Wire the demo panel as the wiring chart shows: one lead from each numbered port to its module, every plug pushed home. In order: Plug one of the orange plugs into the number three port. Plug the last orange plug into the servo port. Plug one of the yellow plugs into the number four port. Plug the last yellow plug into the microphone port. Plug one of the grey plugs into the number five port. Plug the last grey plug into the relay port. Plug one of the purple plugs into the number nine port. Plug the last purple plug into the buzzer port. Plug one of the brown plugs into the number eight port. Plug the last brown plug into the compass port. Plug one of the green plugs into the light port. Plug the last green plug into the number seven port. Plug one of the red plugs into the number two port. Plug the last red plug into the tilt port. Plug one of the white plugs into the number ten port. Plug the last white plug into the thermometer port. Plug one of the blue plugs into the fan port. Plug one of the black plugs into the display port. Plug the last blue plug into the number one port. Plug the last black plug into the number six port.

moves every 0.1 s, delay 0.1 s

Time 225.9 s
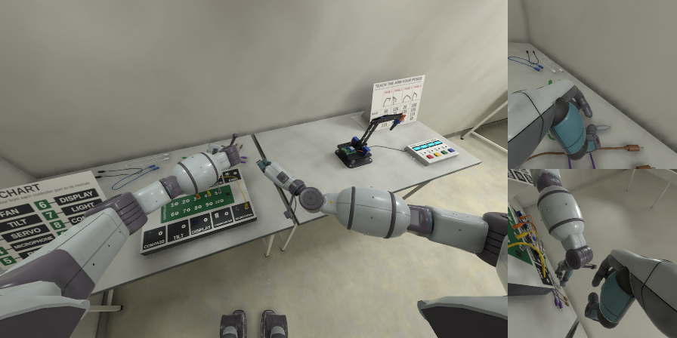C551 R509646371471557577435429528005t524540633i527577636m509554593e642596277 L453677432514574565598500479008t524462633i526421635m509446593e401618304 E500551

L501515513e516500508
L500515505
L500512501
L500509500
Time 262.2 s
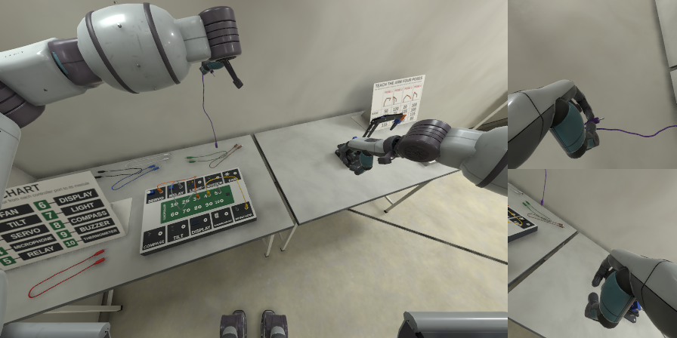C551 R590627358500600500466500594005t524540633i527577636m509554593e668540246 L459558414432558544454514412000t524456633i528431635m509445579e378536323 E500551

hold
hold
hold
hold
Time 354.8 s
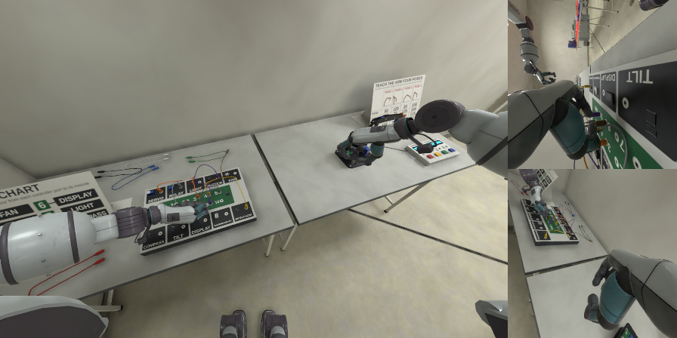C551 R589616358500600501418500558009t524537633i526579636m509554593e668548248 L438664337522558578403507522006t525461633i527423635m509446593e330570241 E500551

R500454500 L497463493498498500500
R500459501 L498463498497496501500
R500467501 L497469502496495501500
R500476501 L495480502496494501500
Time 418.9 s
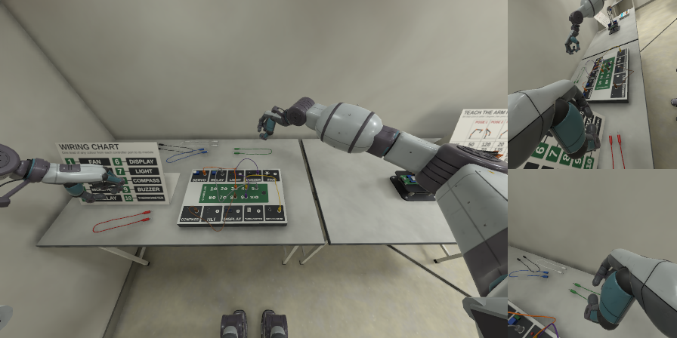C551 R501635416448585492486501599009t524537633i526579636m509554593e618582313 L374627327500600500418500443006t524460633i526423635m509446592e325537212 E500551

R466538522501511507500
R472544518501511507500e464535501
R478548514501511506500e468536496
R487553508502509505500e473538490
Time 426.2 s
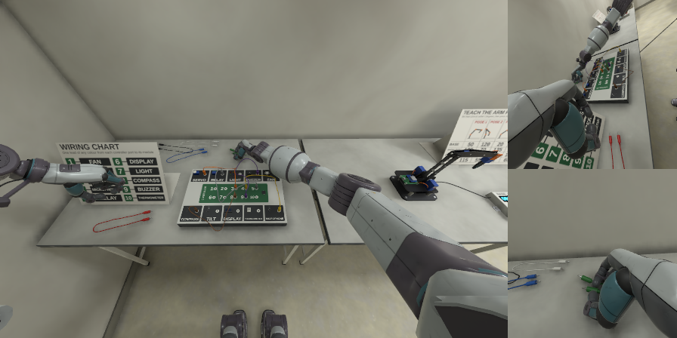C551 R467684431433574507509499600002t526542631i527574633m509555584e573612317 L374627327500600500418500443006t524460633i526423635m509446592e325537213 E500551

R499505502499512499500m500500504
R499502504499512499500
R499500503500509500500t498498502m500500502
R499501497i500501502m500500502
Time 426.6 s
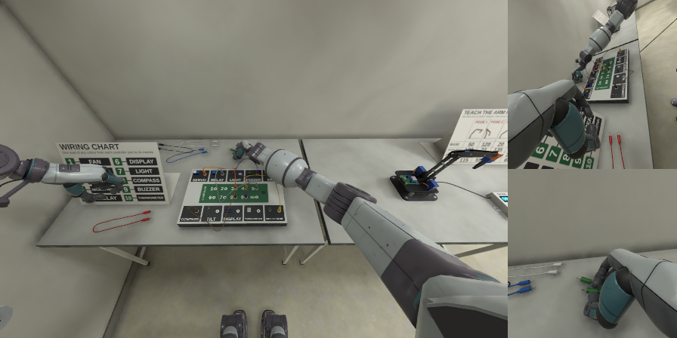C551 R467683432435575514521500598003t526541632i527574634m509554589e570619311 L374627327500600500418500443006t524460633i526423635m509446592e325537212 E500551

R499502491t499497501i499506501m500500503
R498503488t499496501i499506501
R498504489t499496501i499506500m500501502
hold
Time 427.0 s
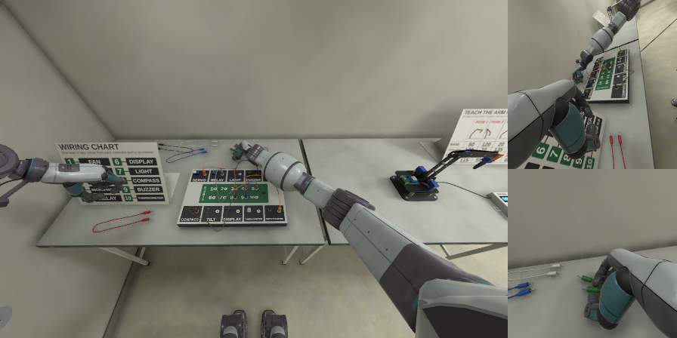C551 R466683429435574517525499597007t525539633i526579635m509554592e570623308 L374627327500600500418500443006t524460633i526423635m509446592e325537212 E500551

R500504497t499497501i500501500
Rm500500501
Ri500499501
Rt498498502
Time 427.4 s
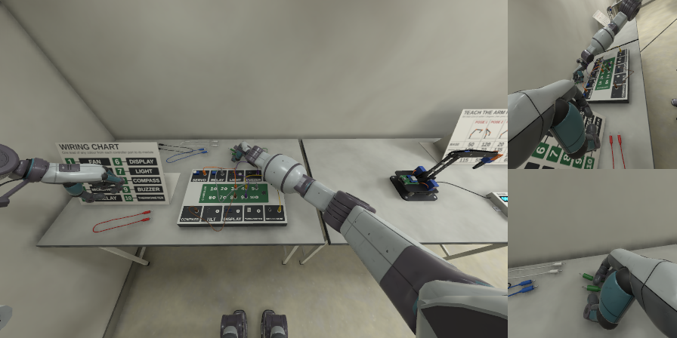C551 R466683428435574517525499597011t525537633i526582635m509555593e571624307 L374627327500600500418500443006t524460633i526423635m509446592e325537212 E500551

Ri500498501
Ri500498500
hold
Ri500498499
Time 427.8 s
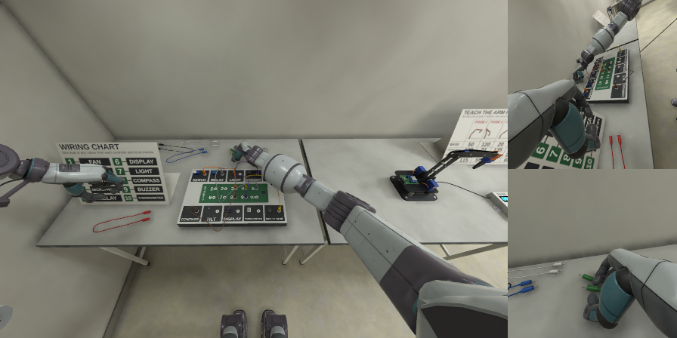C551 R466683428435574517525499597010t525537633i526580636m509554593e571624307 L374627327500600500418500443006t524460633i526423635m509446592e325537212 E500551

hold
R500507502500504500500
R500509505500508500500
R499512508500509499500t497499501
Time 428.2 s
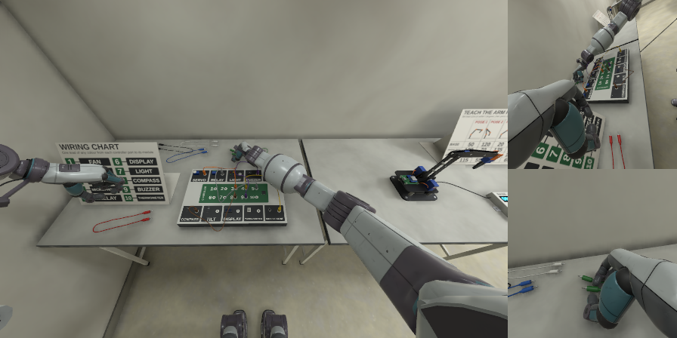C551 R466683428435574518526500596010t525536633i526579635m509554593e570624307 L374627327500600500418500443006t524460633i526423635m509446592e325537212 E500551

R498515509500507499500
R499515508i499501501
R500515505t496500501
R500515504500502499500t495501501i499502501
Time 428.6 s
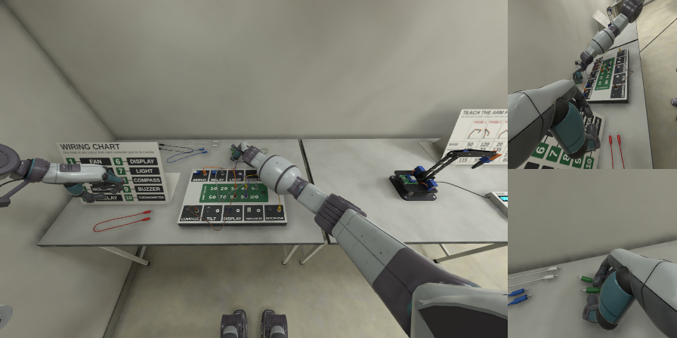C551 R465683432437574523534500594010t526536633i526577634m509554593e564627307 L374627328500600500418500443006t524460633i526423635m509446592e325537213 E500551

Rt495501502
Ri499503502
Rt495501502i499504502
Rt494501502
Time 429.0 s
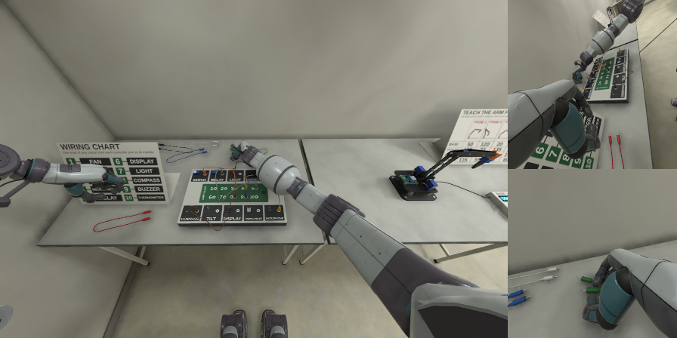C551 R465683432437574524536500593009t526536633i526577634m509554593e563627306 L374627328500600500418500443006t524460633i526423635m509446592e325537213 E500551

R501515503t494501502i499504502m499501500
Ri499504502
Rt493501502i499504502
Rt496501501i500501501
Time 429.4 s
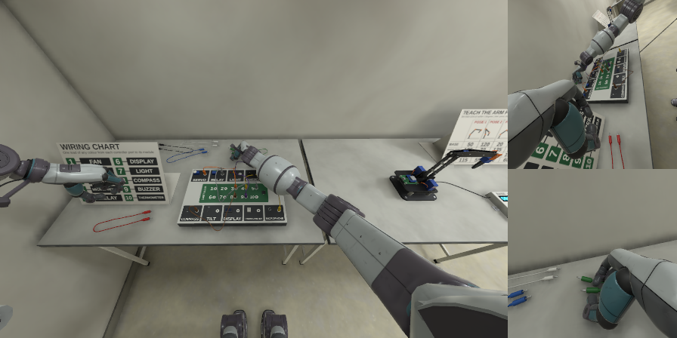C551 R465683432437574524536500593009t526537633i526578635m508555593e563627306 L374627328500600500418500443006t524460633i526423635m509446592e325537213 E500551

Rt498504501i500496501m501500500
hold
Ri500496501
Rt497503500i500496501m500500501
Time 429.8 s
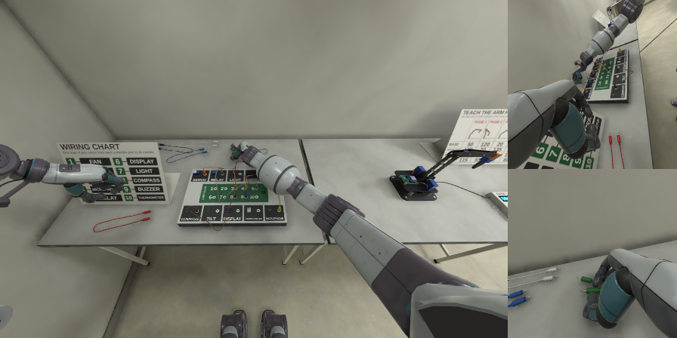C551 R465683433437574524536500593006t527539633i527576634m509554592e563627306 L374627327500600500418500443006t524460633i526423635m509446592e325537213 E500551

Rt497503500i500496501
hold
R501515501499500500500t497503500i500496501
Rt497499501i500501501
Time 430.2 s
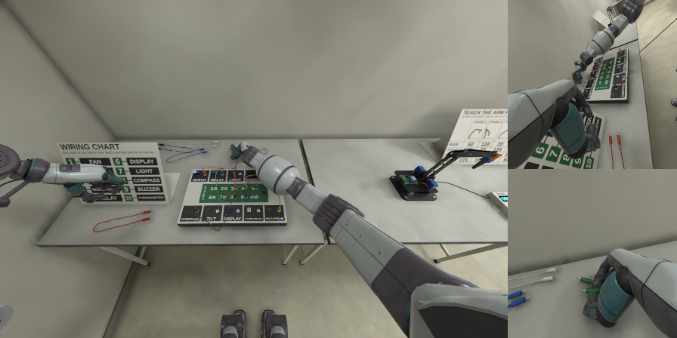C551 R465683433437574525536499593002t527541633i527572634m509554592e563627306 L374627327500600500418500443006t524460633i526423635m509446592e325537213 E500551

Rt498503499i501498499m500500499
Rt498507497i501494497m500500496
R500514500t498510497i501491497
R500513500t498509497m500500496
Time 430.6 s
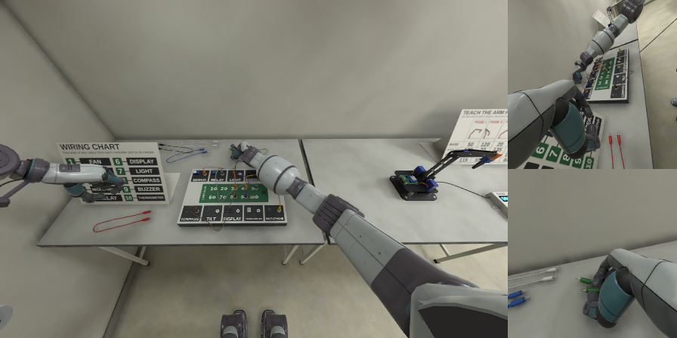C551 R465684433437574525536499593000t528542632i528571633m508554591e563627306 L374627327500600500418500443006t524460633i526423635m509446592e325537213 E500551

R500509499m500500496
R500504499t498509497m500500496
R500496499
R500488499i501492497m500500496
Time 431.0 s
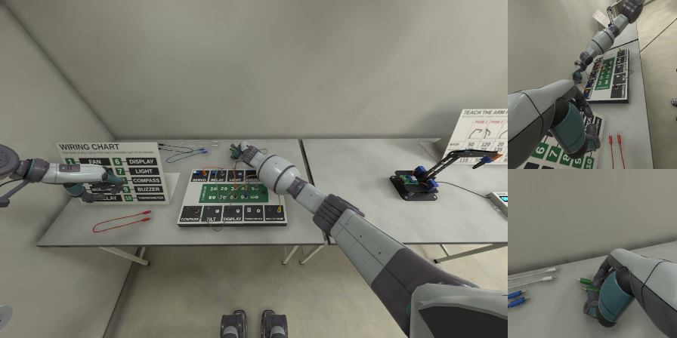C551 R465683432438574524536499593000t527543632i527570634m508555586e563627306 L374627327500600500418500443006t524460633i526423635m509446592e325537212 E500551

R500479500e508493504
R500477500t499507497i501494497m500500496
R500484500t499504498i501496499m500500496
R500496499m500501497
